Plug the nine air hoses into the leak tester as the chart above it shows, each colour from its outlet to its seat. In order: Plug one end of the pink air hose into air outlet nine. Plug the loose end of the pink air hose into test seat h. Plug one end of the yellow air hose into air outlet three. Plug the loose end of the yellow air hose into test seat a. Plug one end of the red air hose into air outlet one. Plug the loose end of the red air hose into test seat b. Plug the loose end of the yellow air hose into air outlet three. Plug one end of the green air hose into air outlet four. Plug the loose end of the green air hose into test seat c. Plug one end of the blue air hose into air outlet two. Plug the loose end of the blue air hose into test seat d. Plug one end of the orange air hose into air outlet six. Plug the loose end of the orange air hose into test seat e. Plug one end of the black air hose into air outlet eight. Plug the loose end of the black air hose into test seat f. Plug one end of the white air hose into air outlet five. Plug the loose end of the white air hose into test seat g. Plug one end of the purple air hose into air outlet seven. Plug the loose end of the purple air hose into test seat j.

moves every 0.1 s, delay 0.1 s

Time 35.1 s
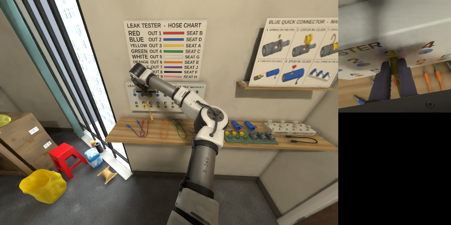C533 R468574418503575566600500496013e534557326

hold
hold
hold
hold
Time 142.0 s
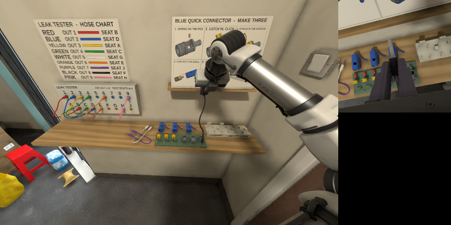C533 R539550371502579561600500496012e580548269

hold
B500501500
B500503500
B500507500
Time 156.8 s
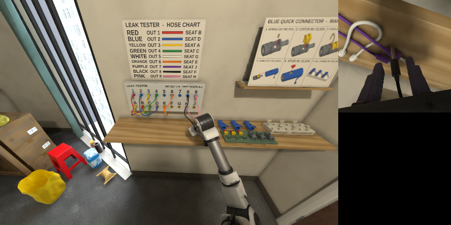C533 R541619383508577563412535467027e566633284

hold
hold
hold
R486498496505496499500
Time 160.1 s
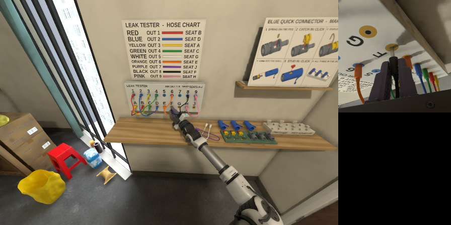C533 R503596412448474582457590501013e574620283

R500499517
R500499516
R500499511
hold
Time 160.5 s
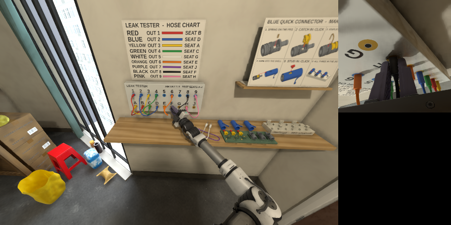C533 R503596416448474581457590501013e574615288

hold
R500499503500501500514
R500500499
hold
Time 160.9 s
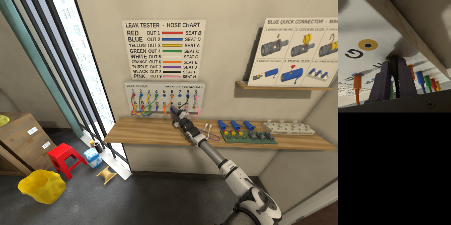C533 R503596416448474581458591501013e574615287

R500500499
hold
R502501498500501499500
R508506488497506496500
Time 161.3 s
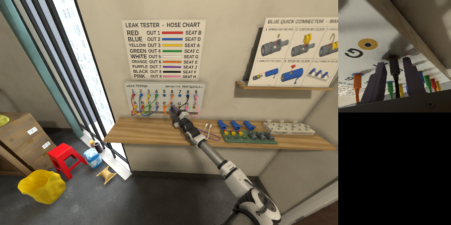C533 R503596416448474582458591502027e573617287

R516512476494511492500e475569467
R520516466490513490500e466571461
R520517460487514489500e469553463
R516518452482513489500e482532466
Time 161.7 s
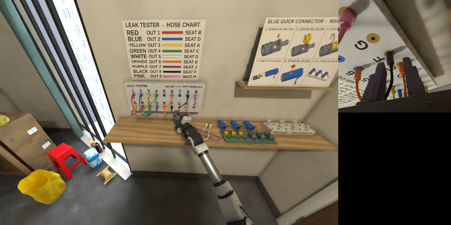C533 R510601404460490591469595497027e565640275

R513519446478511488500e499512470
R517516450479508481500e520487475
R524512459483505472500e537465480
R529509470486501467500e543452484
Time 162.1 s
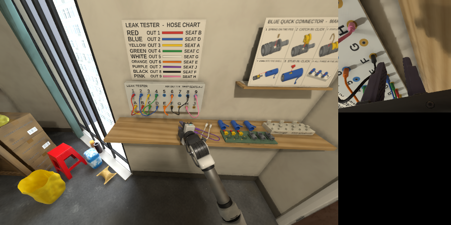C533 R518608383477524594491596473027e563646261

R532505478489498466500e541447486
R533503483490496465500e536445486
R534502486491495465500e529446487
R535503491491495466500e524446489
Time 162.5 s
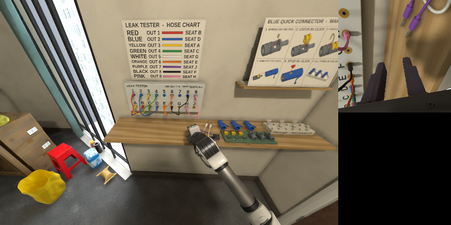C533 R532610373493546589540582460027e580625254

R535504494490496466500e521440493
R535505500490496466500e516442499
R536507506489495467496e510450505
R536510516488496468500e505458517
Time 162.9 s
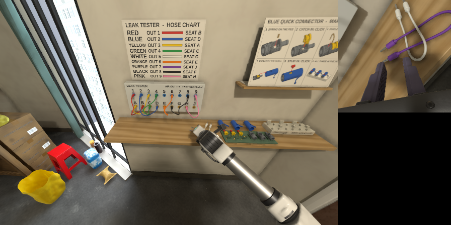C533 R548612372514556581577545455027e589601251

R535512525489496470500e501463526
R530513533492498477506
R524512536496500485500
R515509531499501492500
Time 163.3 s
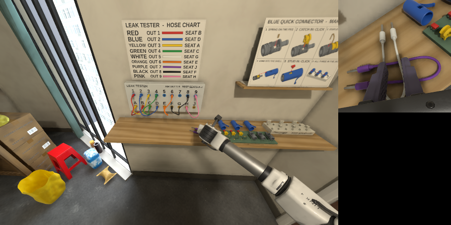C533 R562617384534558574590505456023e589586261

R509506522
R504504512501500499500
hold
R499500500
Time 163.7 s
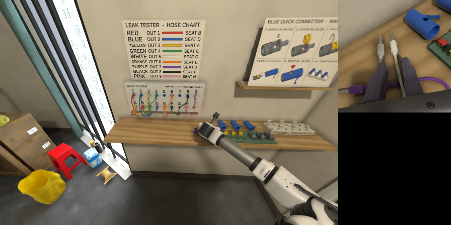C533 R565619392537556574589500455023e587586270

hold
R501500501500500501500
R507504511495500503500
R513508522490500505500
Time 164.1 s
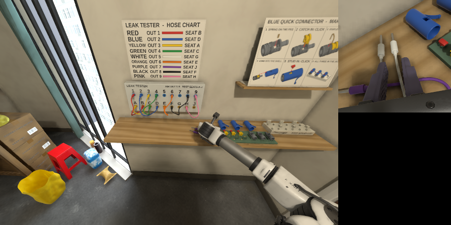C533 R566620393537557574589501455023e587586270

R513509523491500505500
R511510519495500503500
R509510515498500501500
R507510513499500500477e496502510
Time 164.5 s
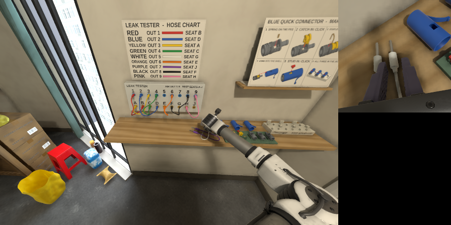C533 R571624402533566567589500455023e585584278

R504506508500500500500e498500505
hold
hold
hold
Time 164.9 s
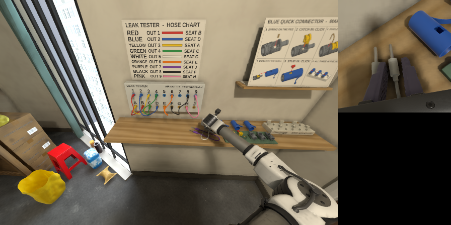C533 R572626405533567567589501455019e584585281

hold
R500499500
R502485498500497500500
R504469496500495500500
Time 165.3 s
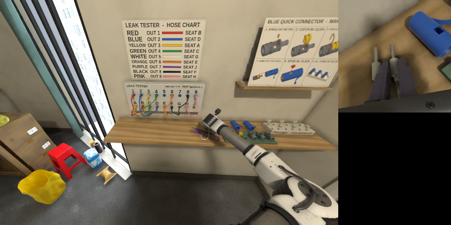C533 R572625405533567567590500456013e584585281

R506461495500494500500
R505460496500493500500
R505459497500493500500
R504457497500493500500
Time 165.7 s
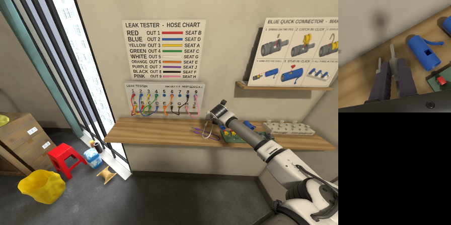C533 R575608403526567570594500465013e585577276

R504457497500492500500
R502456498500492500500
R501455499500492500500
R500456498500492500500
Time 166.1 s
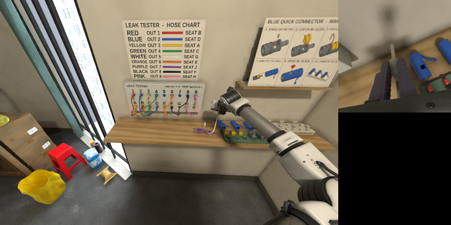C533 R576592402519567572597500474013e585569273

R499455497500493500500
R498453496500493500500
R496452495500493500500
R495452495500493500500
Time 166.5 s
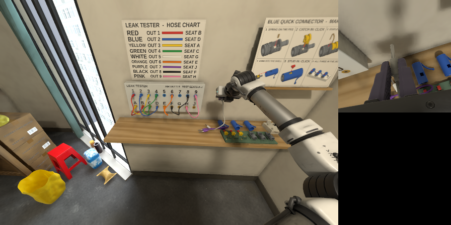C533 R576572401511567574599500486013e584562273

R495458495500494500500
R496465496500495500500
R498476497500497500500
R499487498
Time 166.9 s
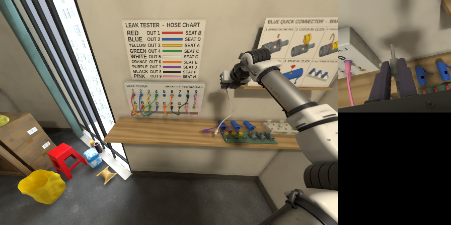C533 R574552398503567575600500495013e581554275

R499495499500499500500
hold
hold
hold
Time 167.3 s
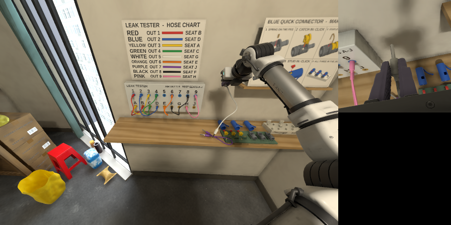C533 R573549398502567575600500497013e581553275

hold
hold
hold
hold
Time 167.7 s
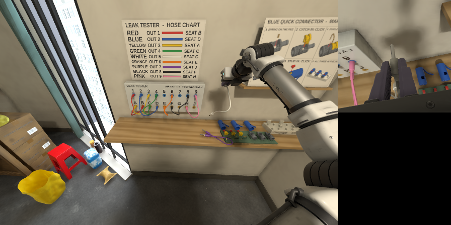C533 R573549398502567575600500497013e581553275

hold
hold
hold
hold
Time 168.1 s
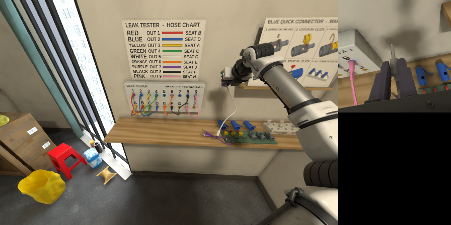C533 R573549398502567575600500497013e581553275

hold
hold
hold
hold
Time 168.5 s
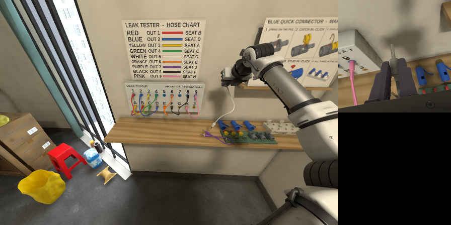C533 R573549398502567575600500497013e581553275

hold
hold
hold
hold
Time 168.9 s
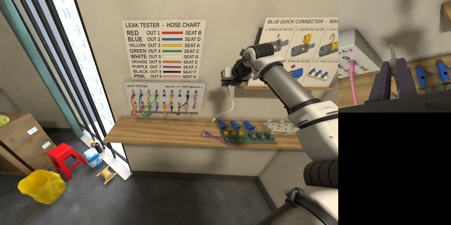C533 R573549398502567575600500497013e581553275

hold
hold
hold
hold
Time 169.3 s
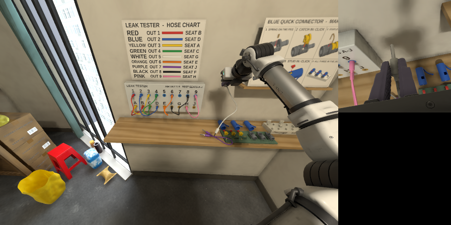C533 R573549398502567575600500497013e581553275

hold
hold
hold
hold
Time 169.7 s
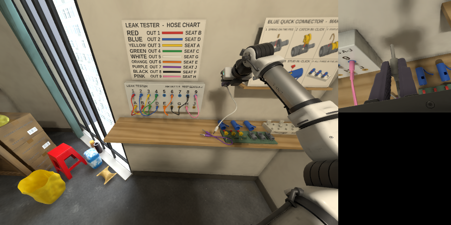C533 R573549398502567575600500497013e581553275

hold
hold
hold
hold
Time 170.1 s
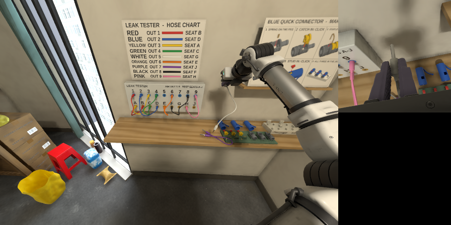C533 R573549398502567575600500497013e581553275

hold
hold
hold
hold
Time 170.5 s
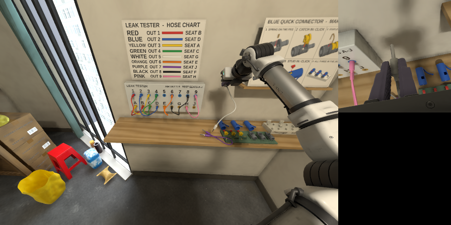C533 R573549398502567575600500497013e581553275

hold
hold
hold
hold
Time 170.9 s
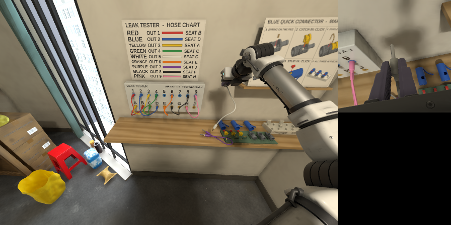C533 R573549398502567575600500497013e581553275

hold
hold
hold
hold
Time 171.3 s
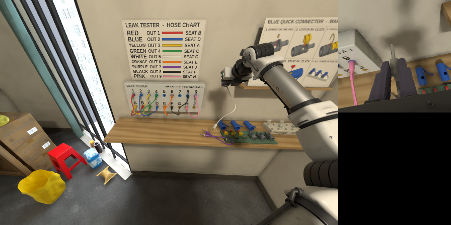C533 R573549398502567575600500497013e581553275

hold
hold
hold
hold
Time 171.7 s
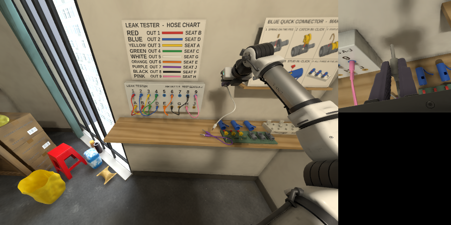C533 R573549398502567575600500497013e581553275

R483500491
R465500481
R457500479
R455501483
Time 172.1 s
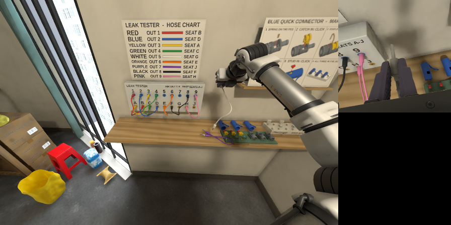C533 R566550394503566575600500496013e581552271

R453504489
R450505495
R449506500e494499519
R450507503e493503525
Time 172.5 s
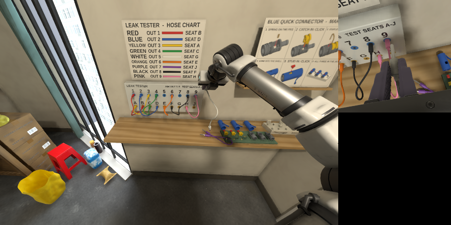C533 R543551389503566575600500496013e580548270

R451507505e491503528
R451506505e489504530
R455508506e487501528
R460512509
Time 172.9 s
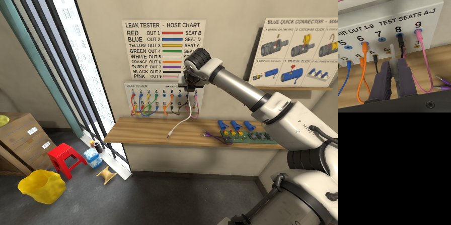C533 R521554390502567575600500497013e576549282

R466514512
R471516513
R476518515
R479519515
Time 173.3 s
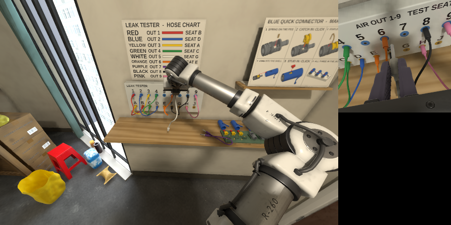C533 R507561395502567574600500496013e570548292

R480519514
R479518512
R478517510
R478516509
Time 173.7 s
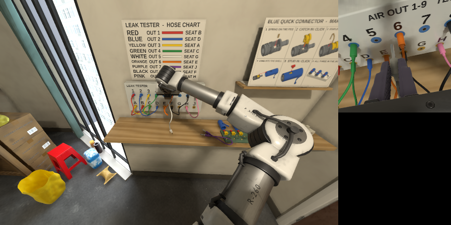C533 R498569401503567575600500496013e564549300

R483513511
R489509514
R495504510
hold
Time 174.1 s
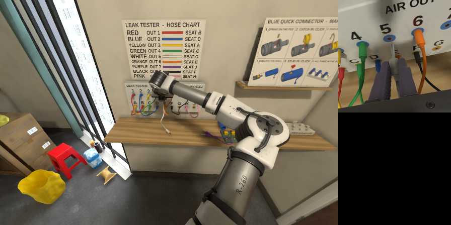C533 R491574406502567574600500496013e559551306

hold
hold
hold
hold
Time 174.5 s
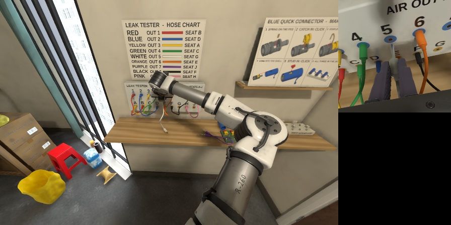C533 R491574406502567575600500497013e559551307

hold
hold
hold
hold
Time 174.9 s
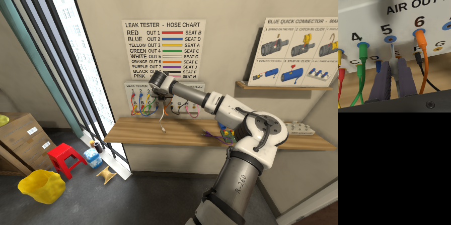C533 R491574406502567575600500497013e559551307

hold
hold
hold
hold
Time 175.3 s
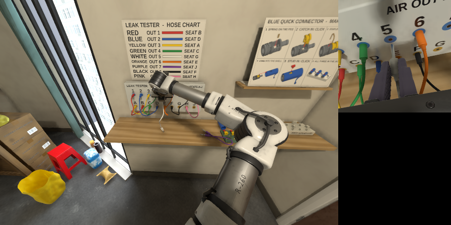C533 R491574406502567575600500497013e559551307

hold
hold
hold
hold
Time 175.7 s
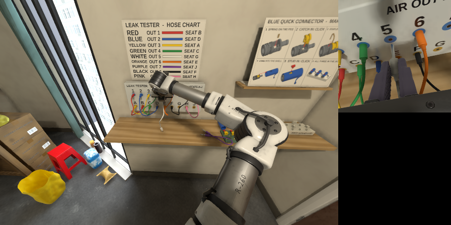C533 R491574406502567575600500497013e559551307

hold
R500501501505500500500
R500502502509500500500
R500502502507500500500
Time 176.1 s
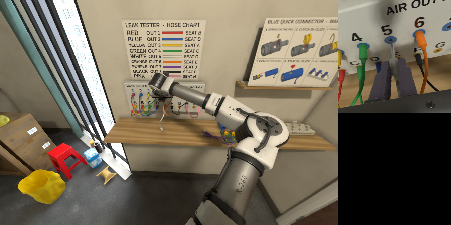C533 R491574407502563578600500497013e559551307

R500501503
R500500504
R500500506
R500500509
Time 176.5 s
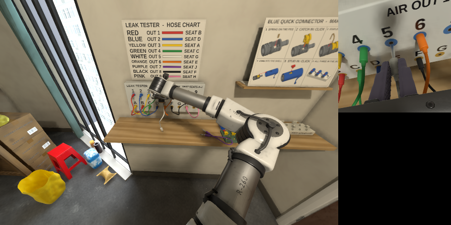C533 R491574408502560580600501497013e560552306

R500500512
R501501515
R501501517
R501501518
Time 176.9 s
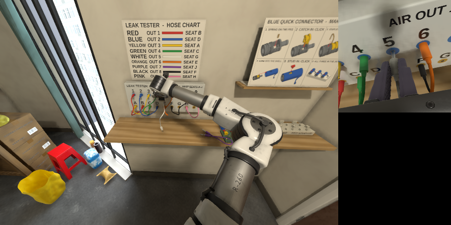C533 R491574413503560580600501496013e558553309

R501501517
R501502513
hold
hold
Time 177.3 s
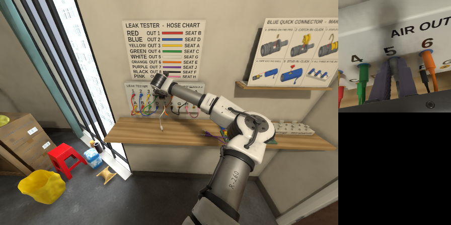C532 R491574417502561579600500497013e556554311

hold
hold
hold
hold
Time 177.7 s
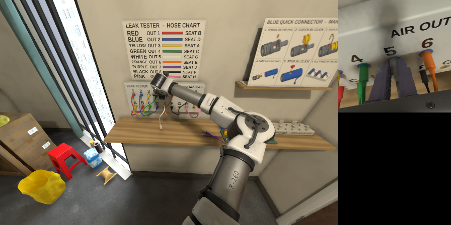C532 R491574417503561579600500497013e556554311

hold
hold
hold
hold
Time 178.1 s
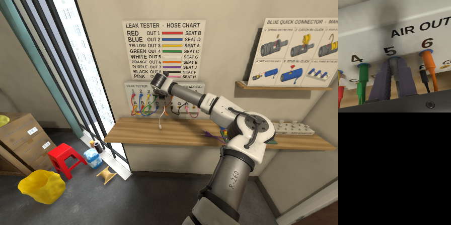C532 R491574417503561579600500497013e556554311

hold
hold
hold
hold
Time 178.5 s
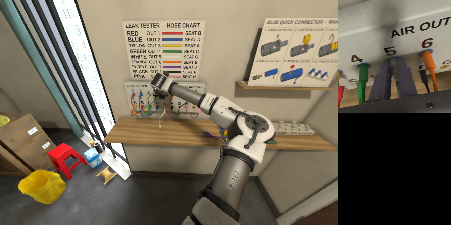C532 R491574417503561579600500497013e556554311

R501500505502500500515
R500499502
R500498501
hold
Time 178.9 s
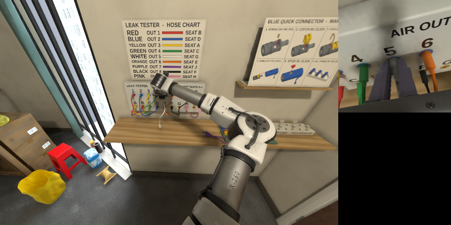C533 R491574416503561579600500497013e556553310

hold
hold
hold
R500500500
hold
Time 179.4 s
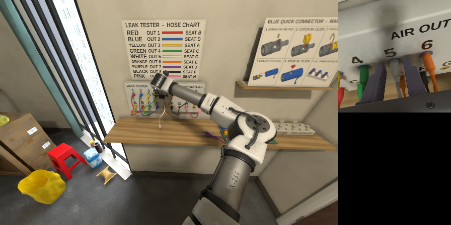C533 R491574417502560580600500497028e556553310

R500498496
R501486479499502504500
R503475459497504509500
R507481445495508517500
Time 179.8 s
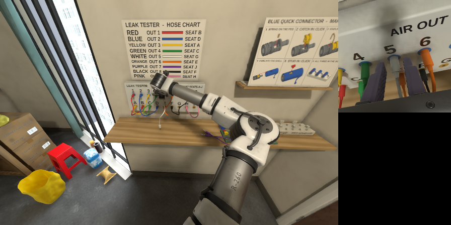C533 R492571413502560580600503495028e558552308

R510495440492512525500
R511506443490515529500
R509511448490517530500
R506516457491519530500
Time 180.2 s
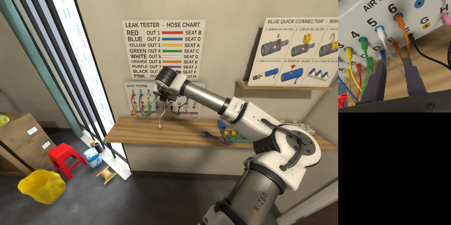C533 R495567388493567574591534478028e570555296

R505521467491521529500
R503526475491521528500
R502528480492522528500
R501530485492523527500
